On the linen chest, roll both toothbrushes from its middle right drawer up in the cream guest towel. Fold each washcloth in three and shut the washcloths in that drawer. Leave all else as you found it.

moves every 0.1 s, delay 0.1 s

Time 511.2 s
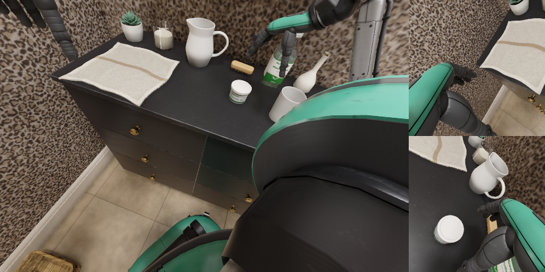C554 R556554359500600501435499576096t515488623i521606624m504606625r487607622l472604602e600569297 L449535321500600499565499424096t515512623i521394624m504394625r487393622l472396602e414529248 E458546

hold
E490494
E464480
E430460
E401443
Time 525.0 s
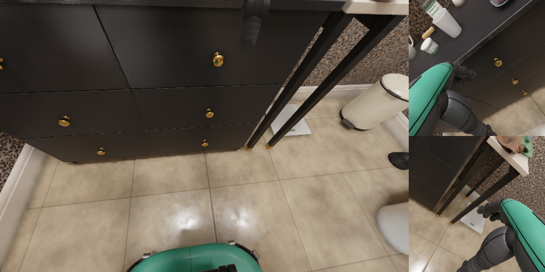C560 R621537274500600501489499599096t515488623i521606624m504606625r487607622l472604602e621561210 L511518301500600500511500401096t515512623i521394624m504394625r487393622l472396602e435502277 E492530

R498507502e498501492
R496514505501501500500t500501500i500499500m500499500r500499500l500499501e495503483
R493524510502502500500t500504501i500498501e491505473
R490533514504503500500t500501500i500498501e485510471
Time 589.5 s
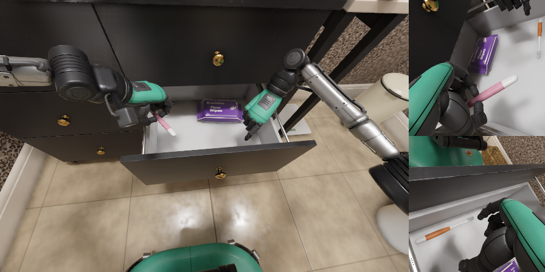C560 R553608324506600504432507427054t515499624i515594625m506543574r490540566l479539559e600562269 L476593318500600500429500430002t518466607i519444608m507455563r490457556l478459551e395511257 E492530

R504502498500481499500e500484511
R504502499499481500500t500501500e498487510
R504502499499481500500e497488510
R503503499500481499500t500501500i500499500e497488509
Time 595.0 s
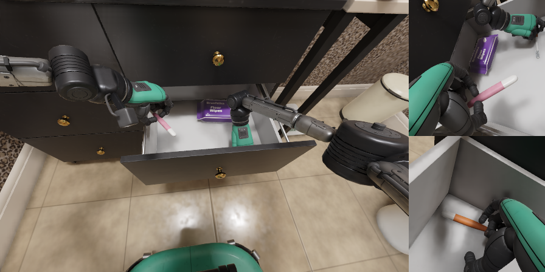C560 R552643323519598509512507401035t515512615i515580614m506543574r490540566l478539560e579561282 L476593318500600500429500430002t518466607i519444608m507455563r490457556l478459551e395511257 E492530

Rt500501499i500500499m500501500r499500500l501500500
R500500500t500502501i500497498m500500499r500500499l501500499
Rt500496499i500504498m500500501r500500501l500500501
Rt500500499i500501500
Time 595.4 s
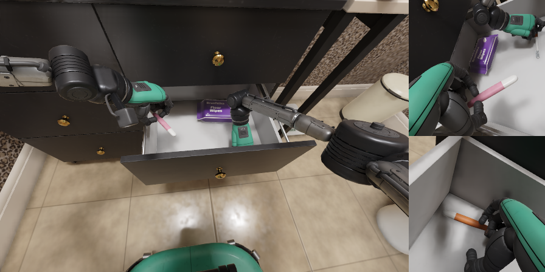C560 R552643324519598509512507401030t515516612i515577612m506544573r490540565l479539559e578561282 L476593318500600500429500430002t518466607i519444608m507455563r490457556l478459551e395511257 E492530

Rt500497499i500503500m500500501
Rt500498499i500501499
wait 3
R500496499t500498504i500503504
R500494499t500497504e503495502
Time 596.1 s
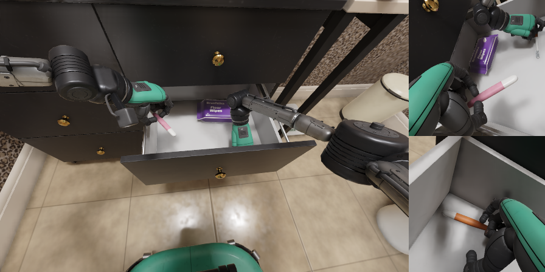C560 R552643324519598509512507401034t515513610i515580610m506544574r490540566l479539559e578561282 L476593318500600500429500430002t518466607i519444608m507455563r490457556l478459551e395511257 E492530

R500494499t500494509i500508512
R500496498t500492511i500505511
R499498497t499493509i500503508
R498499497t501496505i500503503
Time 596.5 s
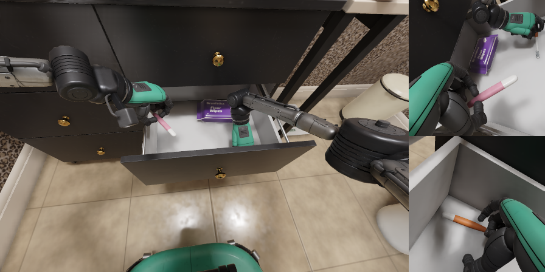C560 R552641324519598509512507401045t515506619i515589622m506544574r490540566l479539559e580559282 L476593319500600500429500430002t518466607i519444608m507455563r490457556l478459551e395511257 E492530

R498500497t502500501
Rt502499500
R500502500t500499500
R500505500t498499500
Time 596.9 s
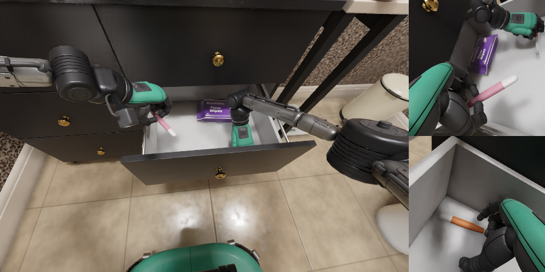C560 R552641322519598509512507401049t517503624i515592625m506544574r490540566l479539559e580559282 L476593319500600500429500430002t518466607i519444608m507455563r490457556l478459551e395511257 E492530

R500505500
R500503500500500499500t499500500
hold
R500500501
